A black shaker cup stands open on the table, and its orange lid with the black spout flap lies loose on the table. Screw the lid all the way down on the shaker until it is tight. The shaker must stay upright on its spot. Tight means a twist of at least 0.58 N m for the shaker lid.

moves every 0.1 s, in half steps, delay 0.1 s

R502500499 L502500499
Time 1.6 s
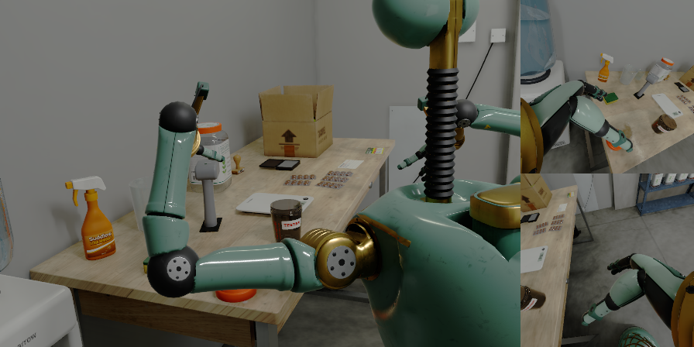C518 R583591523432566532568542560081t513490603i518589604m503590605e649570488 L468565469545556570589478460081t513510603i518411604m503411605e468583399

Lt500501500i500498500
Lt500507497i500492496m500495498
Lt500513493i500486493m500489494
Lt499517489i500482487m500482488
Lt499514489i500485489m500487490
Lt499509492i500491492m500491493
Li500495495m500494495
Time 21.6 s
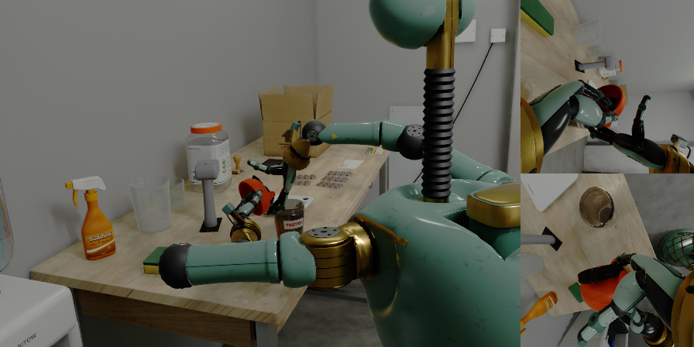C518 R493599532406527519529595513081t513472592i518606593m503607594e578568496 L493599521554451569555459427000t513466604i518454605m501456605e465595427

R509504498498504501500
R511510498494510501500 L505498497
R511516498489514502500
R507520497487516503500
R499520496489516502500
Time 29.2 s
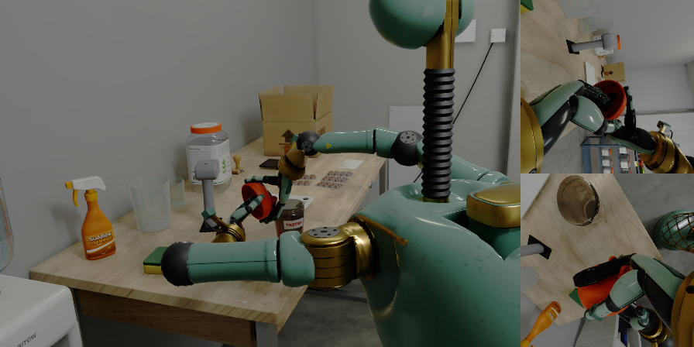C518 R492605533409528530528596498081t512495604i518597599m503596602e575571495 L491603521570449550532460414038t513486605i518435605m503436605e466596429

R532490520511492496500t500528502i499483505m501484503 L466524488500500502500t500525498i500474497m500473499
R535492525522480493500 L471536500500496510500t500525494i500473492m500472494
R531494524535470490500 L480542514497492520500t499524490i500477489m500472488
R527496525544466488500 L492544527496490528500t499522487i500479487m500478487
R525498526546462486500 L501540533497488532500m500486490
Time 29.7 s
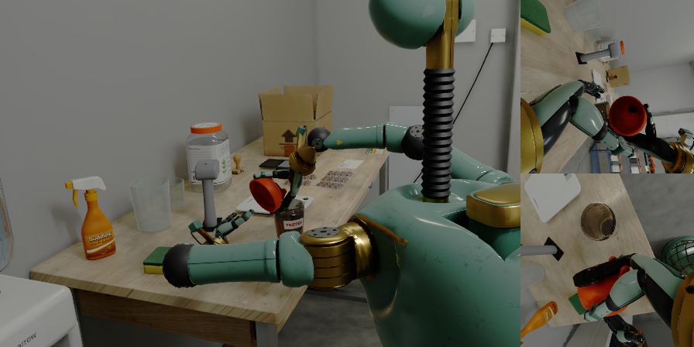C518 R499603539406529518533590528081t512495604i518597599m503596602e582569499 L484614523574460554541464416081t512523597i518397595m503396596e467598432

R524498528546462486500 L508540537496488534500t501507493i500493494
R524500530548462487500 L512538538496488534500t501503496
R521502532548462487500 L516534537496486534500
R519502531546462486500 L520530538494486534500
R520504529546462486500 L525528541494488534500
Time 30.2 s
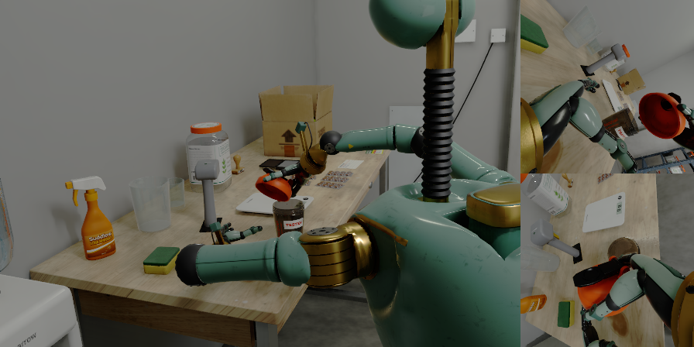C518 R503604547407537499526566570081t512495604i518597599m503596602e587570502 L486624533576484562558476422081t513531589i518390590m503390591e469601439

R520508527548462489500 L529526542496488534500
R521510525546462488500 L532520540496486534500
R519512523546462486500 L537516537497486532500
R517514523546462486500 L541514536497490530500
R518516521546462486500 L545514537496492528500
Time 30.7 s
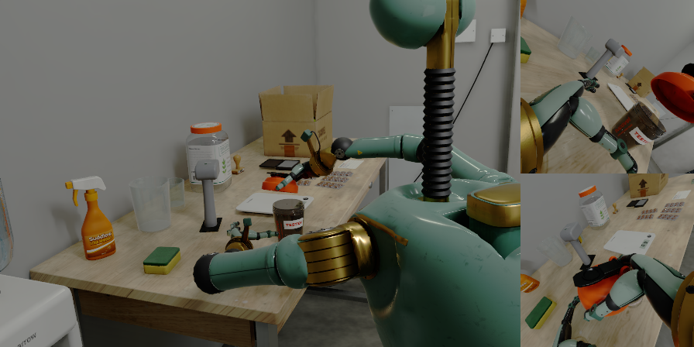C518 R508607556417554485497522597081t512495604i518597599m503596602e591579507 L494632547569511571572495431081t513531589i518390589m503390591e477610448

R518520519544466488500 L544512539497494520500
R519522517539470491500 L542510541
R521526517524482495500 L542508541500498502500
R523530518509494498500 L542508541
R517522506 L541508536
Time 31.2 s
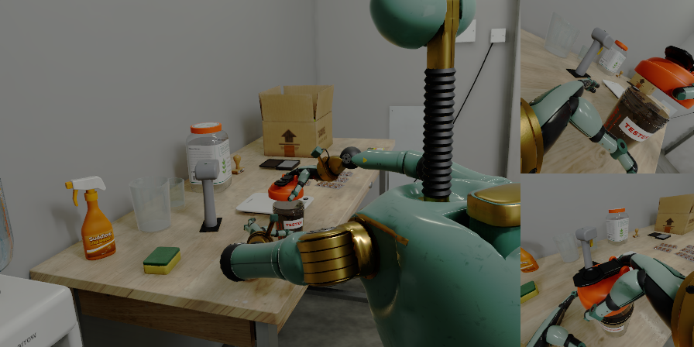C518 R512615563425564484476497597081t512495604i518597599m503596602e591589508 L505636560566517573574500433081t513531589i518390589m503390591e489611460

L538508529
L532508522498498500500
L524500514500498500500
L514492501
hold
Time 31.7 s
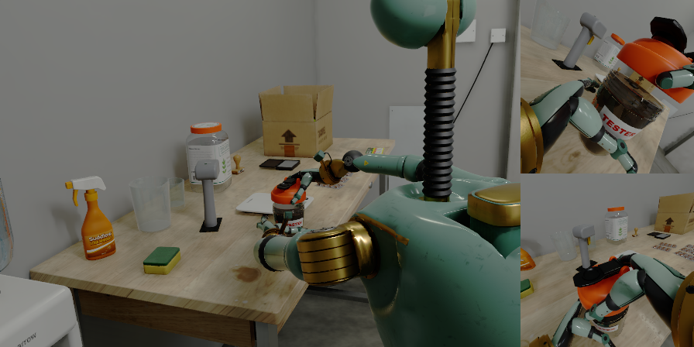C518 R513616564425564484476497597081t512495604i518597599m503596602e591589508 L512638568566518573574500433081t513531589i518390589m503390591e504612468

hold
Lt500498502i500504503m500503503
R503502488504500499500t501528502i498484505m501483503 L503496486t500491508i500512509m500511509
R503506486511500498500 L504496484t500489509i500512509m500512509
R504508484513500499500 L504494482t500490507i500511508m500512508
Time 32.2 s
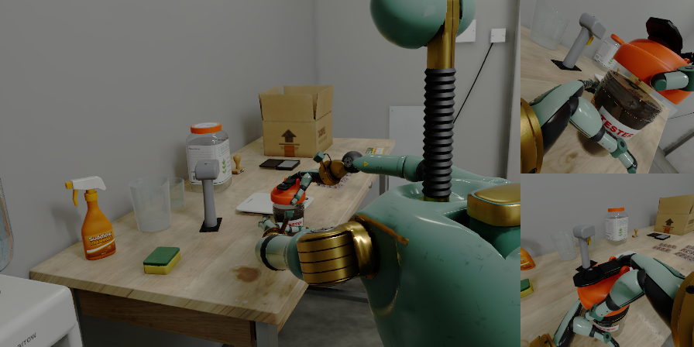C518 R513617564425565486476493597081t512495604i517597599m503596602e592589508 L512638567565517574575500434081t513525595i518399597m503398598e504612468

R504508484514500501500 L505492481t500494504i500504503m500505503
R504508482514500503500 L504492482t500496503i500504503m500504503
R504508484508500502500 L504492484t500497502i500501501m501500500
R504508491 Lt500501499i500505502m500503501
R503506497 Lt500505497i500501501m500501501
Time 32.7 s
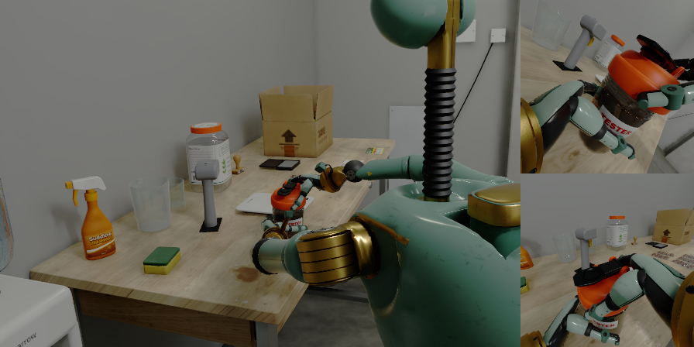C518 R513619563425565492476485596081t512495604i517597599m503596602e595589509 L511637566565518574575500434081t513517600i518405601m504404602e500613466

R500502500 Lt500499500i500501500m500501501
R500500500498500500500 Lt500494502i500504501m500502500
R503502497492500498500 Lt500496502i500500499m500500499
R504504493486500497500 Lt500495502i500504502m500503501
R504506491486500497500 Lt500504498i500497499m500499500
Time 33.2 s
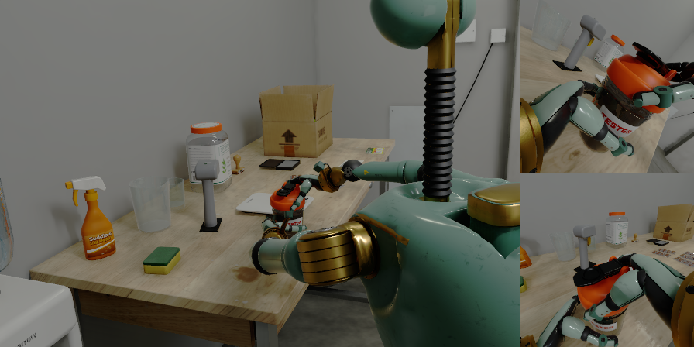C518 R512620565426566488476491597081t512495604i517597599m503596602e591592508 L511637566565518574575500434081t513515601i518407602m503406602e500613466

R503506486488500497500 Lt500498501i500499500
R506506485 Lt500501500i500497499
R506508485498500500500 Lm500499500
R507510487
R507508487
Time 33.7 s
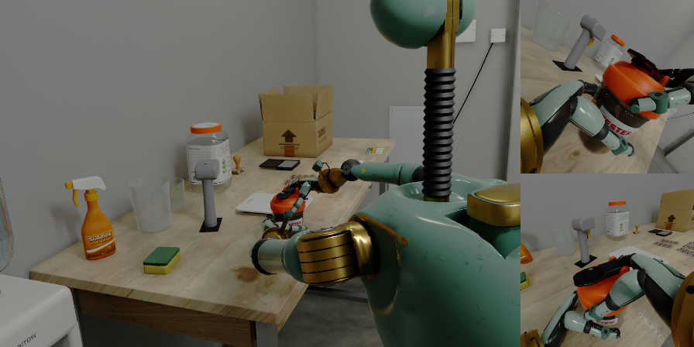C518 R512623564426566484476497597081t512495604i517597599m503596602e589593507 L511637566565518574575500434081t513515601i518405601m503405602e500613466

R505504489
hold
R504504491
hold
Lt500497502i500506503m500504502
Lt500495503i500507504m500505503
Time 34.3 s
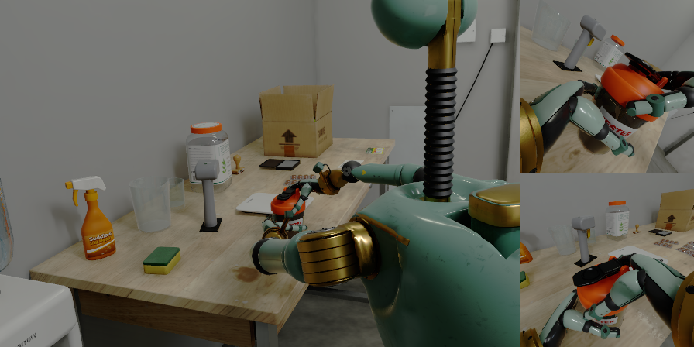C518 R513623564426566484476496597081t513495604i518597599m504596602e589594507 L512637566565517574575500434081t513515601i518405601m503405602e500613466

Lt500494502i500507503
Lt500493502i500506502m500505501
Lt500499500i500505500m500506500
Lt500502499i500499500
Lm500506500
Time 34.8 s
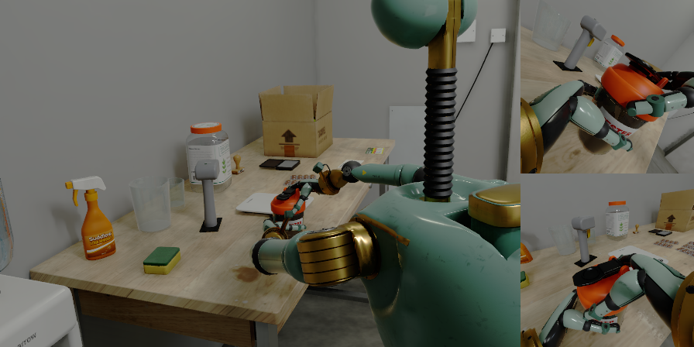C518 R513623564426566484476496597081t513494604i518597599m504596602e589594507 L511637566565517574575500434081t513510603i518415605m504414605e500613466

Lm500506500
Lt500502500m500506501
Rt499528502i499485505m500482503 Lm500506500
Lm500505500
Lt500497501i500501500m500500499
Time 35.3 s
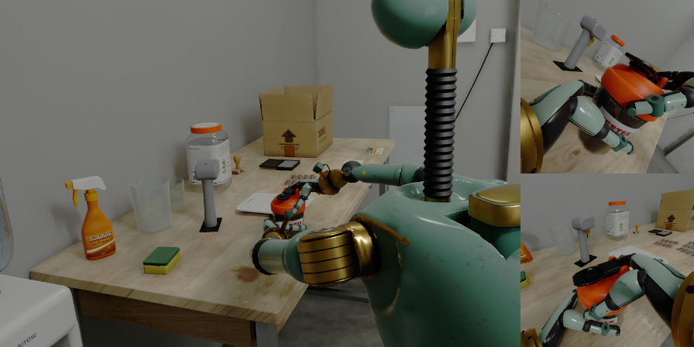C518 R513623564426566484476496597081t513494604i519597599m504596603e589594507 L511637566565517574575500434081t513514602i518413605m504421605e500613466

Lt500485504i500508502m500503500
Lt501472505i500516503m500508500
R504502491499502498500 Lt501464503i499522503m500513499
R502502490499514498500
R501502488500526500500
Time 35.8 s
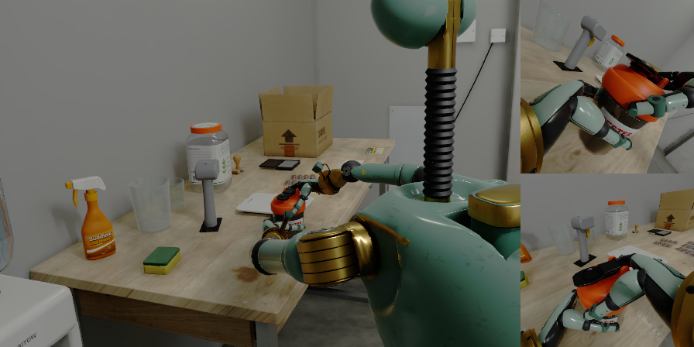C518 R512623564427566485478497597081t513494604i519597599m504596603e589593507 L511637566565517574575500434075t513508604i517417606m504423605e500613466

R501504486500530500500 Lt501469502
R501506486498530500500
R501506488498530500500
R501504488500530500500
R501504488500532500500
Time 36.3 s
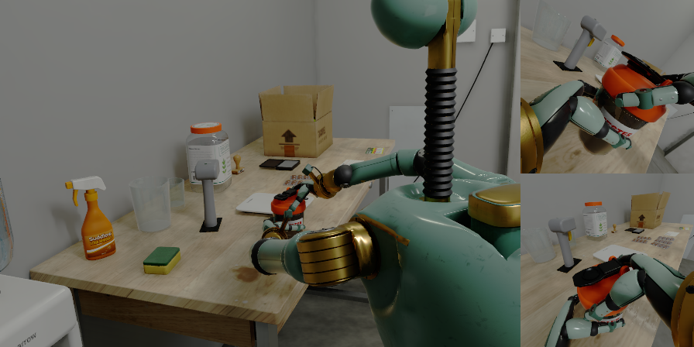C518 R512623563426567506505497600081t512494604i519597599m504596603e589583507 L511637566566517573575500433075t512508604i517417606m504423605e500613466

R498504489500538502500
R496504489500554502500
R496504489500564500500
R496504491500554500500
R498504491498538500500 L506498493
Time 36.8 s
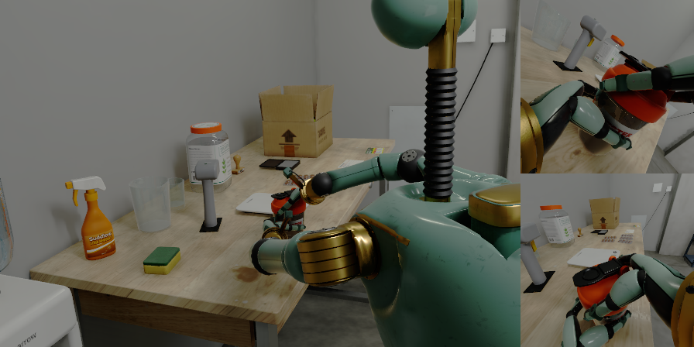C518 R511623564437566541552496585081t512495604i519597599m504596603e575584500 L511637566566517573575500433075t512508604i517418606m504423605e500613466

R502504492498520500500
hold
hold
Rt501527502i498485504m500481502 Lt500472502i500517502m500509499
R501500494 Lt500487503i500507502m500504500
R501498494 Lt500501500i500499500m500499500
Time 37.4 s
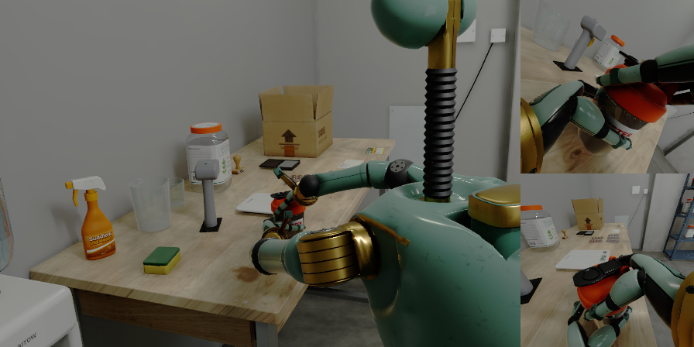C518 R511623564441566546559497581081t512495604i519597599m504596603e571586497 L511637566566517573575500433075t512508604i517418606m504423605e500613466

R503498495500496502500 Lt500501500i500498499m500498500
R505498495500482502500 Lt500501500i500496499m500497500
R507496496500464500500 Lt500501500i500496499m500496500
R511496496500444500500 Lt500502499i500491496m500488500
R513498497500432502500 Li500489494m500489499
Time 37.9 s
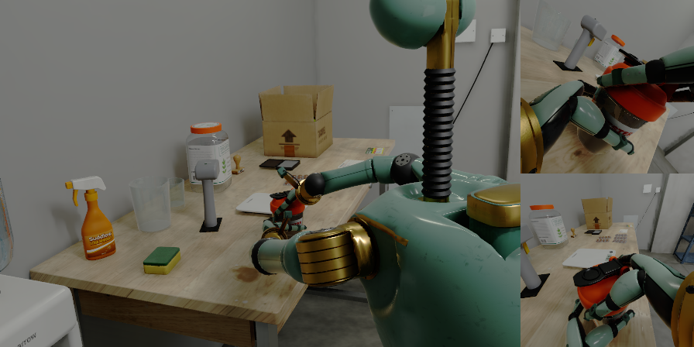C518 R511623563434567534542496590081t513495604i518597599m503596603e581582503 L511637566565517574575500434081t513514602i517413605m504419605e500613467

R513498497500444502500e553512527 Lt499499500i501490494
R511498496500460500500 Li501492495
R507500496498466500500 Li501499499
R505500495500470500500 Lt501498500i500503501
R505498495502470500500 Lt500498500i500504501
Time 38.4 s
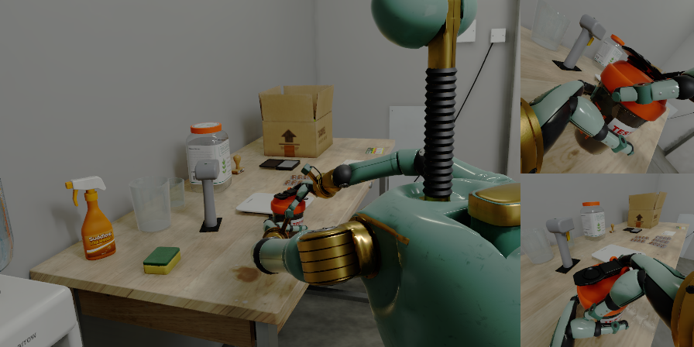C518 R512623563425566501499498600081t513495604i517597599m503596603e590584507 L512637566565518574575500434081t512514602i518407602m503409604e501613467

R505498495502468500500
R508500494502470500500 Lt500499501
R508502492500480500500 Lt500500501
R505502489
hold
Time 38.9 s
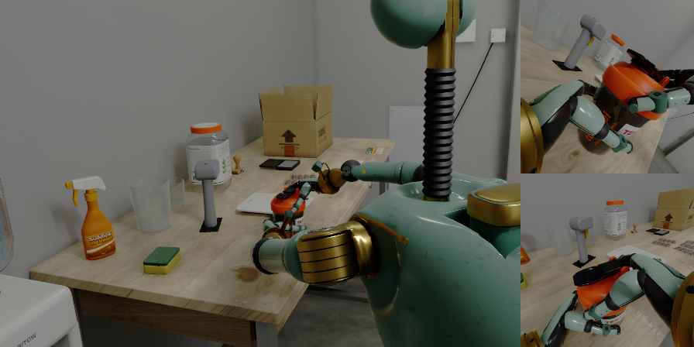C518 R513623564426566484477498597081t513495604i517597599m503596603e590593507 L512637566565518574575500434081t512513602i518413605m503409604e500613467

Li500496498
Lt501497501
hold
Rt498527502 Lt501497501i501500500m500505501
hold
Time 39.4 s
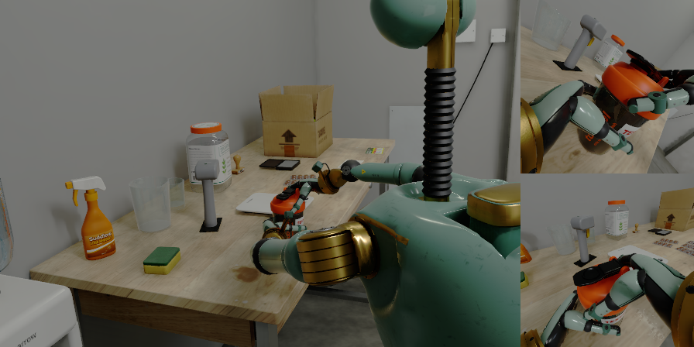C518 R512623564427566484476497597081t513495604i518597599m503596603e589593507 L511637566565517574575500434081t512512602i517412604m503410605e500613466

Lt501499500i500501500
Lm500505500
Lm500505500
Lt500501500m500505500
R505500489 Lm500505500
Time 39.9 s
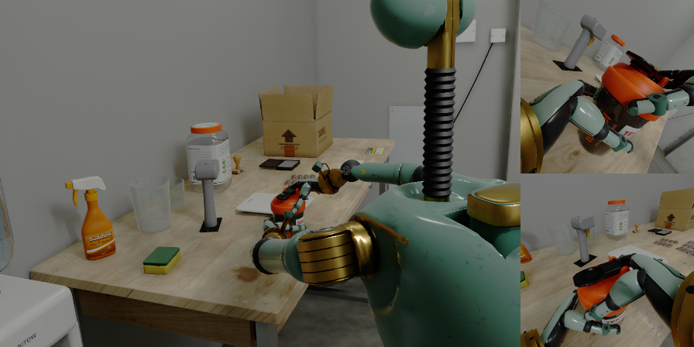C518 R512623564427566484476497597081t512494604i518596599m503596603e589593507 L511637566565517574575500434081t513512602i517414605m504418605e500613467

Lm500505500
Lm500505500
L505494489m500505500
Lt500497501m499500500
Lt501483505i501507502m500504500
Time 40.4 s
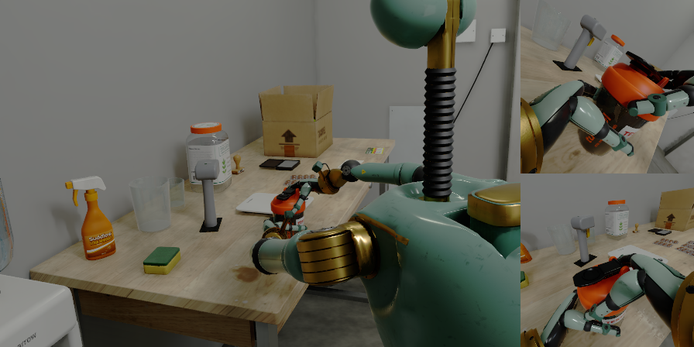C518 R512623564427566484476497597081t512494604i518596599m503596603e589593507 L511637566566517574575500434081t512514602i517414605m504423605e500613466

Lt501470505i500516503m500508499
Lt502463504i500522503m501513499
Lt502465503
Lt502468502m500514498
R505500487 Li500520502m500515498
R505502487
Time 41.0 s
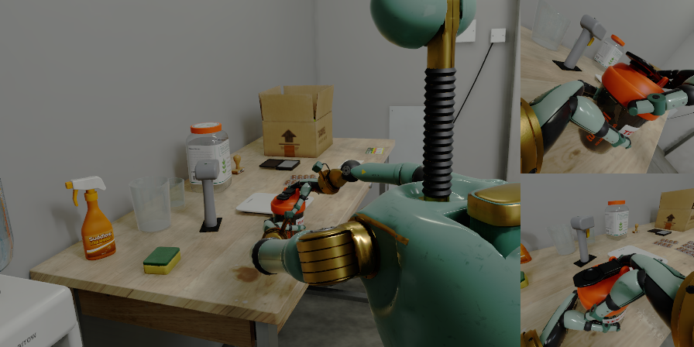C518 R512623564427566484476497597081t511495604i518597599m503596603e589593507 L512637566566517573575500433073t512506604i517418606m504422605e500613466

R503500488500508500500 L505494489
R501500486500520500500
R502500484500528500500
R504502484500530500500t501527502m501481502
R504504484498530500500
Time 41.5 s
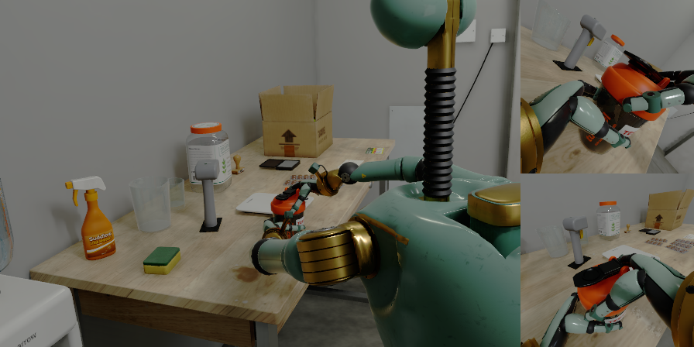C518 R512623564425566496491497600081t511494604i518597599m504596603e590584507 L512637566566517573575500433073t512506604i517419607m504422605e500613466

R501504486498530500500
R501502488500532500500
R501502488500532500500
R499502487500544500500
R496502489500562500500t502527502i497486505
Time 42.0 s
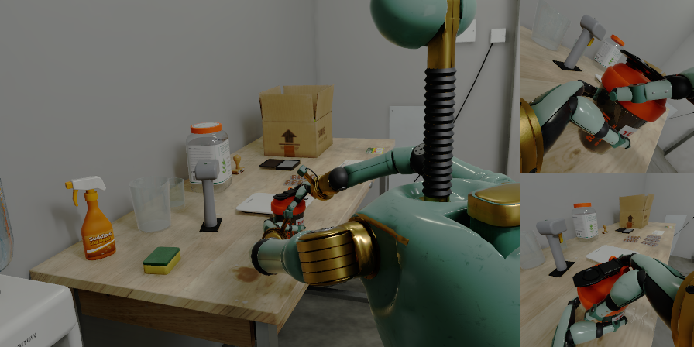C518 R512623564427566518521497598081t512495604i519597599m504596603e584580504 L512637566566517573574500433073t512507604i517420607m504422605e500613466

R496502489500564500500
R498502489500550500500
R503502488498530501500 Lt503470502
R507502489498512501500
R508502492
